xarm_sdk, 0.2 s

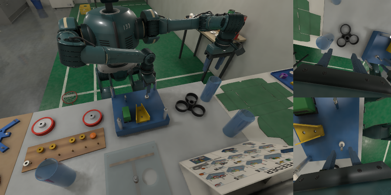R 316 105 147, 0 0 -100, -100 -5 0, 40. L 417 412 292, 0 0 -100, -7 -100 0, 60. Base. Camera 826 -76 693, -62 22 -76, 32 95 1
right.set_servo_cartesian([315.8, 105.0, 147.2, -179.9, -0.1, -87.1])
right.set_gripper_position(308)
left.set_servo_cartesian([416.6, 411.8, 292.2, 179.9, 0.0, -4.1])
left.set_gripper_position(461)
base.move(0.0, 0.0, 0.0)

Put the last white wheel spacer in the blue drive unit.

right.set_servo_cartesian([316.8, 99.3, 180.2, -180.0, -0.2, -87.0])
left.set_servo_cartesian([416.7, 411.6, 292.1, 179.9, 0.0, -4.1])
